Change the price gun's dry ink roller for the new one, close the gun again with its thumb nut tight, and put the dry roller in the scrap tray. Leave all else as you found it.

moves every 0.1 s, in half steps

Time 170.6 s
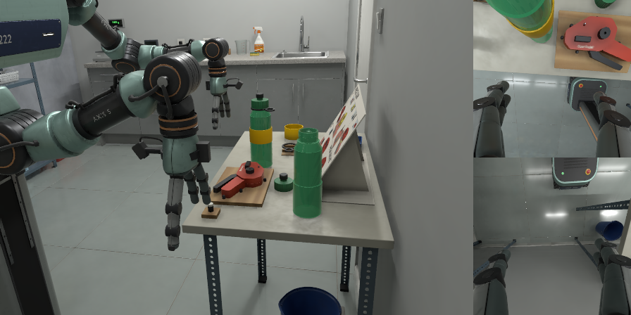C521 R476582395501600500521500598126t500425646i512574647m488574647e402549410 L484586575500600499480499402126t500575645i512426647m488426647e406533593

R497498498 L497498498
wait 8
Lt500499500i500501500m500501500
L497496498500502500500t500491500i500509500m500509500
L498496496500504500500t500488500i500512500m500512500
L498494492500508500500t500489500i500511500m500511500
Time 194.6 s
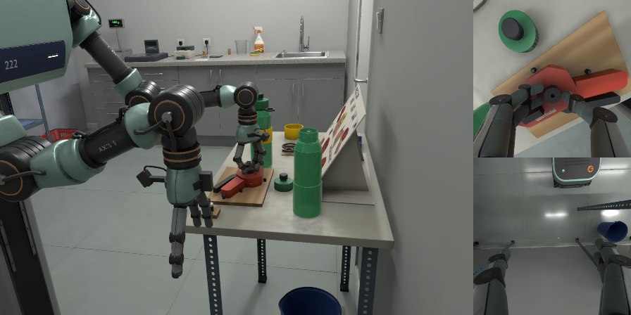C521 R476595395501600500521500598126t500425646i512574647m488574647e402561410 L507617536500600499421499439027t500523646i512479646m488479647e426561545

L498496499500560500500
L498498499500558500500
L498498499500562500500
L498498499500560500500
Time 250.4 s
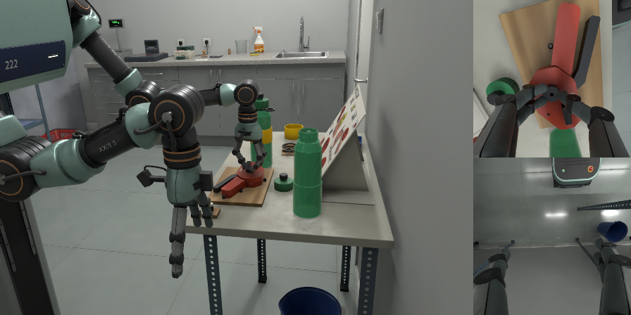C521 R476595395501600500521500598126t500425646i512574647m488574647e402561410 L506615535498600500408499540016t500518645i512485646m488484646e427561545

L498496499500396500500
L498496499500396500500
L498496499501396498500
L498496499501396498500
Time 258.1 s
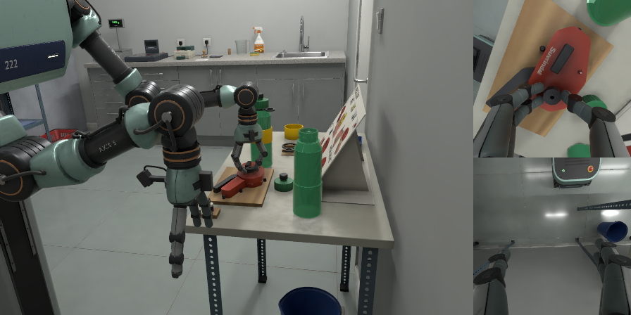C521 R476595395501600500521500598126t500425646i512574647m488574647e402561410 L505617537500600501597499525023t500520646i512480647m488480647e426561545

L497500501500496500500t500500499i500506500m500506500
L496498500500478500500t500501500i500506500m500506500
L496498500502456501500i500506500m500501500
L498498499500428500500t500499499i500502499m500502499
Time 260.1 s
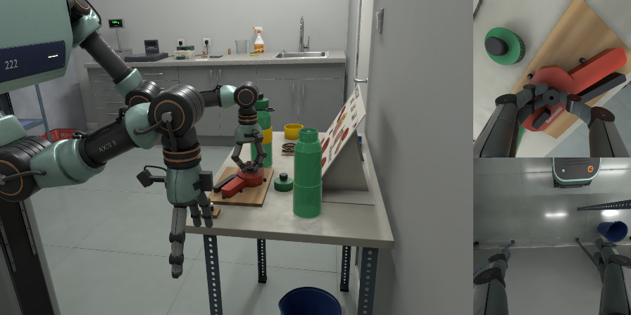C521 R476595395501600500521500598126t500425646i512574647m488574647e402561410 L507617536499600499412499453016t500518645i512486646m488484647e426561545

L497498501500396500500
L497498498500398500500
L497498498503400499500
L497498498503396499500
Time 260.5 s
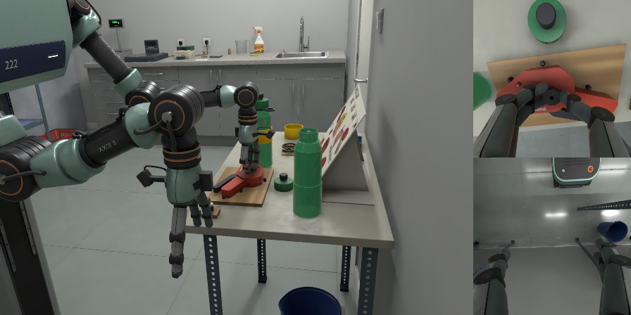C521 R476595395501600500521500598126t500425646i512574647m488574647e402561410 L507617536500600500470500405016t500518645i512486646m488484647e426561545

L498496499500396500500
L498496499498396499500
L498496499501398498500
L498496499501396498500
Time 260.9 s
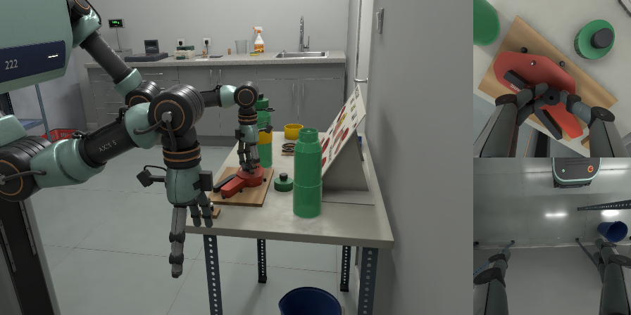C521 R476595395501600500521500598126t500425646i512574647m488574647e402561410 L507617537501600500547500412016t500518645i512486646m488484647e427561545

L498496499500402500500
L498496499500418500500
L498496499500440500500
L498496499500468500500
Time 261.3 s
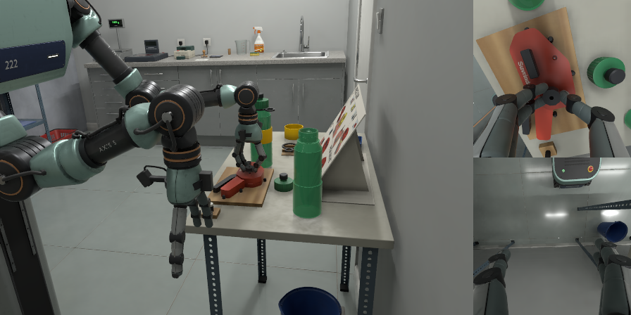C521 R476595395501600500521500598126t500425646i512574647m488574647e402561410 L506616537500600500586500448016t500518645i512486646m488484647e427561545

hold
hold
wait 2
L498496499
L497494501
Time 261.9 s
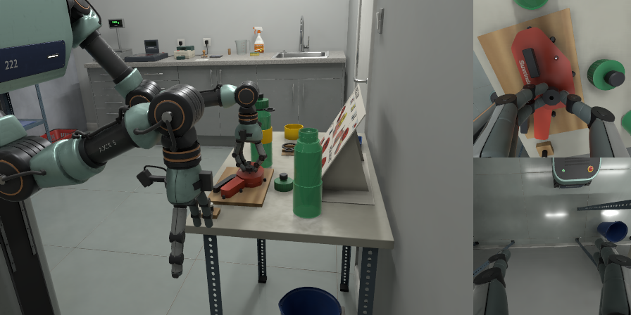C521 R476595395501600500521500598126t500425646i512574647m488574647e402561410 L506616537500600500587500450016t500518645i512486646m488484647e427561545

L497490501
L496488500
L497486501
L497486501
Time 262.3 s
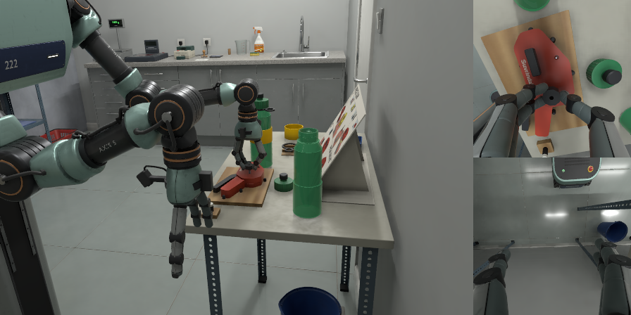C521 R476595395501600500521500598126t500425646i512574647m488574647e402561410 L506614537500600500586500450016t500518645i512486646m488484647e427561545

L497486501
L497490501
hold
hold
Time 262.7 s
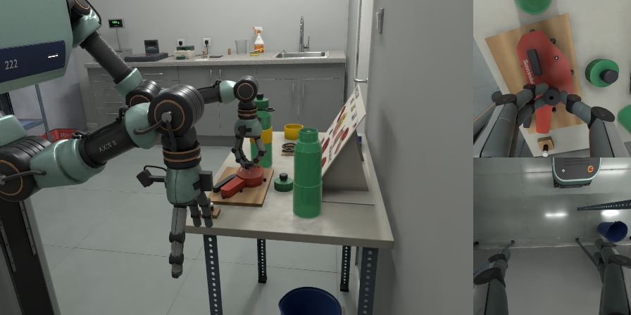C521 R476595395501600500521500598126t500425646i512574647m488574647e402561410 L506613537500600500586500450016t500518645i512486646m488485646e427561546

L498494499
L498492499
L498486499500506500500
L499482495500514500500
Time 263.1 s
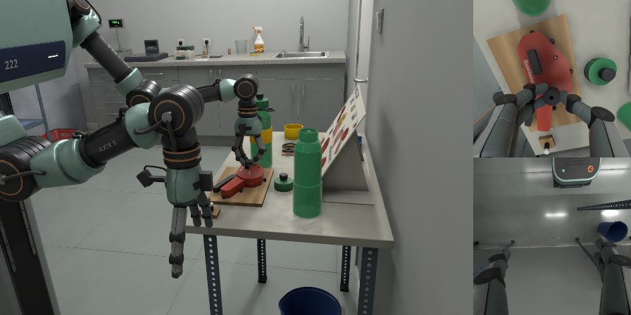C521 R476595395501600500521500598126t500425646i512574647m488574647e402561410 L506611537500600500585500447016t500518645i512486646m488485646e427560546

L501486482500522500500
L503494472500530500500
L501500466500532500500
L501500466500532500500
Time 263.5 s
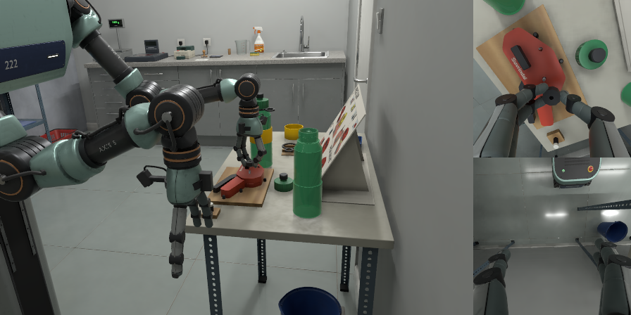C521 R476595395501600500521500598126t500425646i512574647m488574647e402561410 L507610531500600500571500430016t500518645i512486646m488485646e428560542

L503500467501534498500i500514495
L503498467501534498500
L501498466500534500500
L502500464500534500500
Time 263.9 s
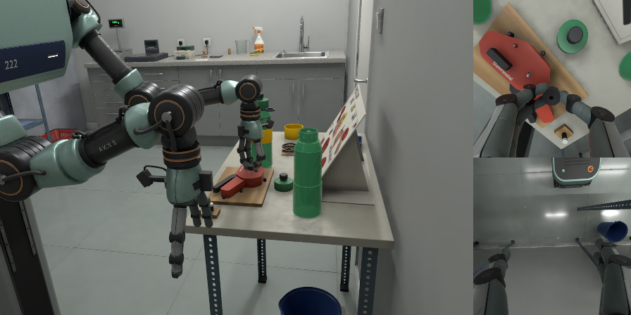C521 R476595395501600500521500598126t500425646i512574647m488574647e402561410 L508610523501600500550500414016t500518645i512486646m488485646e429560536

L502500464498534499500
L501498466498534499500
L501500466500534500500
L500504468500534500500
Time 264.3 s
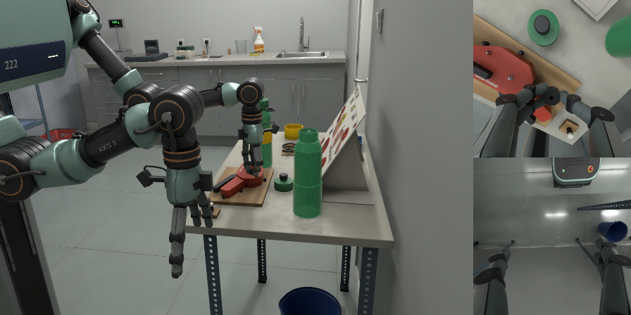C521 R476595395501600500521500598126t500425646i512574647m488574647e402561410 L509611515501600500526500403016t500518645i512486647m488485646e430559530

L500508468500534500500
L503514472500532500500
L500522479500534500500
L498528487500534500500
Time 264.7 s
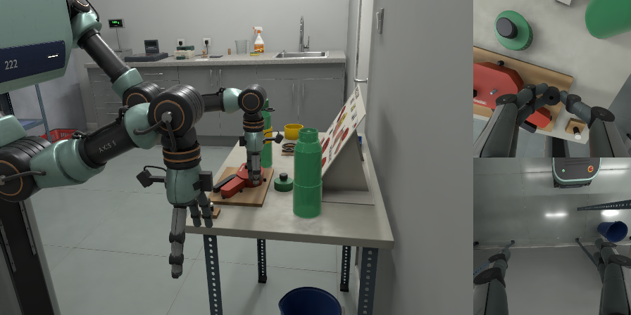C521 R476595395501600500521500598126t500425646i512574647m488574647e402561410 L510615510500600500500500400016t500518645i512486647m488485646e431558526

L499530495498532499500
L497530501499530497500
L496526502501520498500
L497518501500512500500
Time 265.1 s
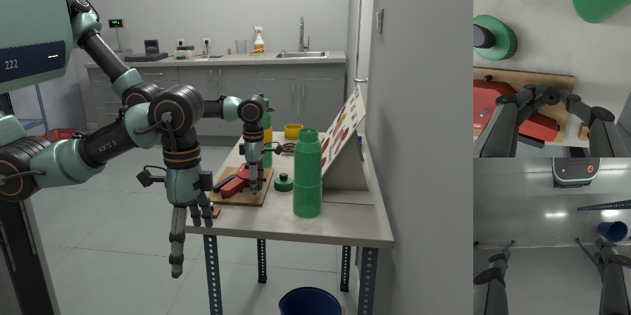C521 R476595395501600500521500598126t500425646i512574647m488574647e402561410 L510622509501600500481500402016t500518645i512486647m488485646e431558525

L499510502
L497506501
hold
hold
L497498501
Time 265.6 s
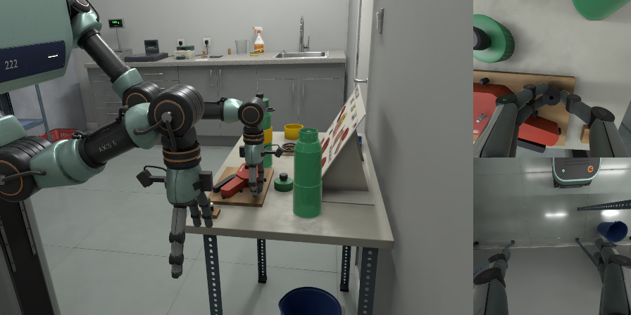C521 R476595395501600500521500598126t500425646i512574647m488574647e402561410 L510623509501600499480499402016t500518645i512486647m488485646e431558525

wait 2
L497500501
hold
L499502502
L499504502
